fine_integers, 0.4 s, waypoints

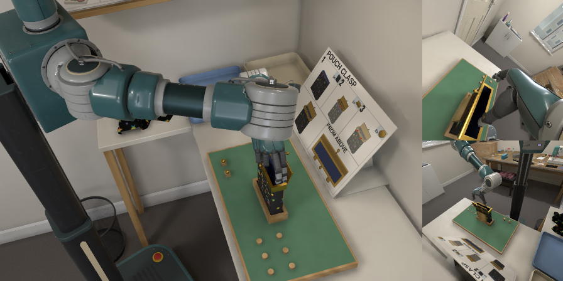R 423 -296 232, -3 -7 -100, -38 -92 8, 96, tips 15 -12 123, 24 106 124, 6 106 125, -10 40 66, -22 39 60. Base. Camera -58 -823 1066, 34 61 -72, 82 -57 -9
42343,-29608,23205,30084,-5890,-235,9600,1482,-1196,12307,2421,10570,12423,624,10591,12546,-983,4030,6576,-2156,3921,5971,0,0,0

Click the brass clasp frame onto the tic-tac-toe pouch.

42922,-27857,22325,30794,-5737,-7,9600,1488,-1198,12321,2414,10595,12472,617,10611,12543,-987,4035,6566,-2147,3958,5895,-12,-7,-3
